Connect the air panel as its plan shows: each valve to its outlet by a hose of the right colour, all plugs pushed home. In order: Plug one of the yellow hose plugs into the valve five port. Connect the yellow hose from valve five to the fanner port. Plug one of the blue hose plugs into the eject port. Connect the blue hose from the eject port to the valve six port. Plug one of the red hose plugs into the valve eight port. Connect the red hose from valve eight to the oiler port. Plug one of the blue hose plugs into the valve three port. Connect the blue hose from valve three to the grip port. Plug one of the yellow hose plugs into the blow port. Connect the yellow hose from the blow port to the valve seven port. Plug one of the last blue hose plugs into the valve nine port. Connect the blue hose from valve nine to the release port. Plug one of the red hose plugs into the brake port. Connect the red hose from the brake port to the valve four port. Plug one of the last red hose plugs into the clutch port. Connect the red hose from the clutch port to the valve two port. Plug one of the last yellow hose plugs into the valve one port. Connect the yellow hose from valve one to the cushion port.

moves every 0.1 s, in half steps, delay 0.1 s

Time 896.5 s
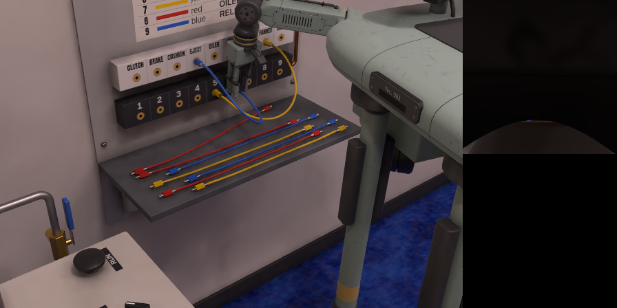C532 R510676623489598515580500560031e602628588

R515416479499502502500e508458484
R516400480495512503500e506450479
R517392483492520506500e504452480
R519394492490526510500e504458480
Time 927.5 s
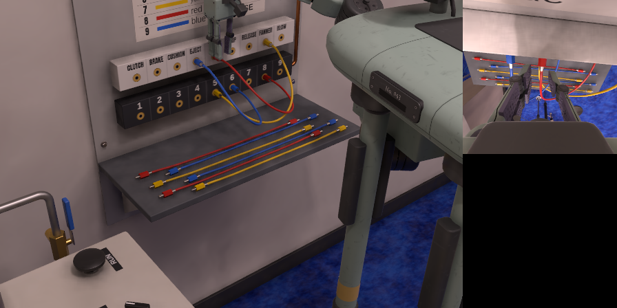C532 R498642611497600502575500566030e580612583

R468480438500464500500
R455492435500462500500
R452502435500462500500
R453512438500460503500
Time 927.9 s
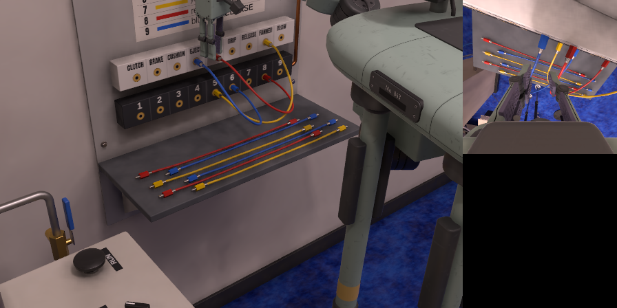C532 R491638598497600502556500583030e577609582

R454522442500460503500e470510502
R456534446499460502500e470514502
R459542449500462500500
R464552452500462500500
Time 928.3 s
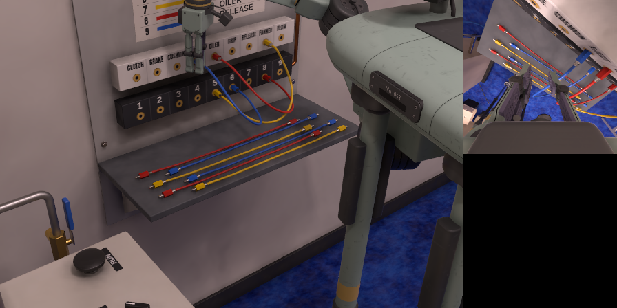C532 R482644586495600501530500595030e571612582

R469558456500462503500
R475564461499460502500
R478566467499462502500e487536513
R480570468499462502500e488536511
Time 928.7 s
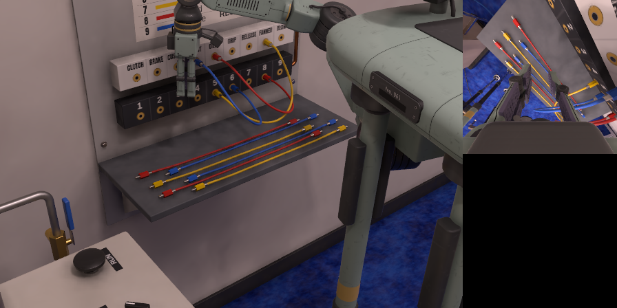C532 R476656577495600500503500600030e566619585

R481572469500460503500e488538511
R485572475500460503500e488544511
R486574476499460502500e491544511
R489574478499462502500
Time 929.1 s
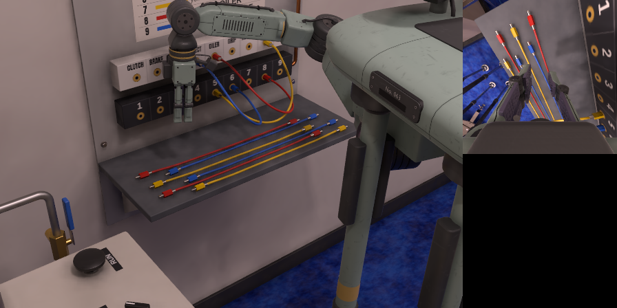C532 R472671571494600498474500597030e563627587

R489574478500462500500
R491574482500464500500
R491572485499466502500
R495560491499476502500e499530504
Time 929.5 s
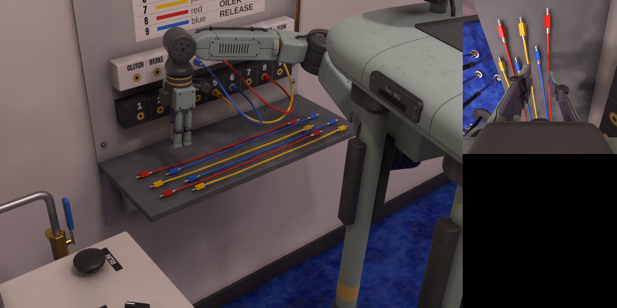C532 R470687567494600496449500586030e561637589

R497542495500486500500
R498520499502494501500
R500506500
hold
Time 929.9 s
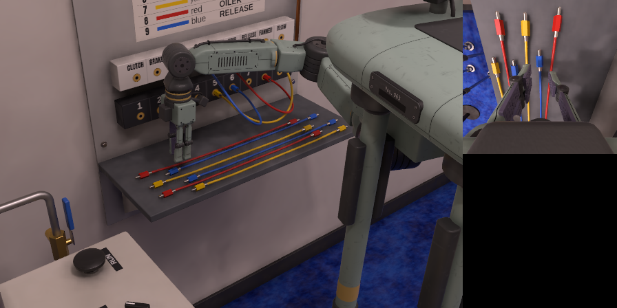C532 R469694566494600496441500581030e560642589

hold
R497518500499498502489
R496536499499496502500
R497546497497496500500
